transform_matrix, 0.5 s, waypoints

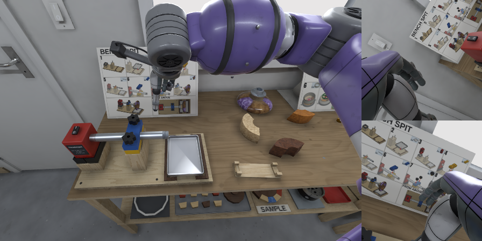R 524 -103 227, 9 18 -98, 89 -45 0, 78, tips 15 0 125, 24 93 126, 6 93 125, -10 40 66. L 517 329 253, 41 9 -91, -71 66 -26, 53, tips 15 -13 124, 21 -81 126, 4 -81 125, -12 -81 122. Base. Head -22 45. Camera 162 -30 493, 65 -26 -71, -37 -93 0
right matrix: 0.437 0.895 0.090 0.524 0.876 -0.446 0.183 -0.103 0.204 -0.001 -0.979 0.227; gripper: 0.078; thumb: 0.015 0.000 0.125; index: 0.024 0.093 0.126; middle: 0.006 0.093 0.125; ring: -0.010 0.040 0.066
left matrix: -0.577 -0.706 0.411 0.517 -0.746 0.660 0.085 0.329 -0.331 -0.258 -0.908 0.253; gripper: 0.053; thumb: 0.015 -0.013 0.124; index: 0.021 -0.081 0.126; middle: 0.004 -0.081 0.125; ring: -0.012 -0.081 0.122
base: 0.000 0.000 0.000
head: -0.377 0.792

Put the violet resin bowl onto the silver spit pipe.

right matrix: 0.546 0.806 0.229 0.600 0.744 -0.592 0.310 -0.210 0.385 0.001 -0.923 0.243; thumb: 0.015 0.001 0.125; index: 0.024 0.093 0.125; ring: -0.010 0.040 0.065
left matrix: -0.577 -0.706 0.411 0.517 -0.746 0.660 0.086 0.329 -0.332 -0.257 -0.908 0.253; index: 0.021 -0.080 0.126
